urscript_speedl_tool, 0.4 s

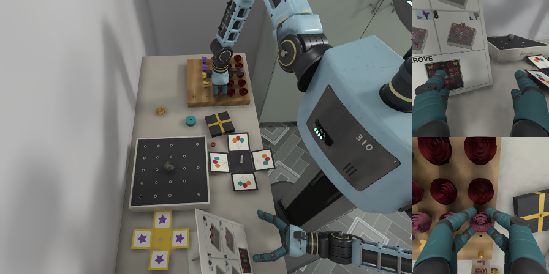R 52 824 740, 0 100 0, 5 0 -100, 14, tips 18 -14 132, 19 16 132, -19 16 132, -19 -14 131. L 162 826 154, -95 26 19, 20 0 98, 112, tips 19 66 131, 19 -66 131, -19 -66 131, -19 66 131. Base. Camera 1642, 0 85 53, 100 1 0

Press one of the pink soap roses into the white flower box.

speedl(in_tool([0.000, 0.000, 0.000, 0.00, 0.00, 0.00]), a=5) # right
rq_move(255) # right
set_thumb([0.001, 0.031, -0.010]) # right
set_index([0.000, -0.040, -0.014]) # right
set_middle([0.000, -0.046, -0.017]) # right
set_ring([0.000, 0.025, -0.013]) # right
speedl(in_tool([0.000, 0.000, 0.000, 0.00, 0.00, 0.00]), a=5) # left
rq_move(0) # left
set_thumb([0.000, 0.000, 0.000]) # left
set_index([0.000, 0.000, 0.000]) # left
set_middle([0.000, 0.000, 0.000]) # left
set_ring([0.000, 0.000, 0.000]) # left
set_base([0.000, 0.000, 0.000])
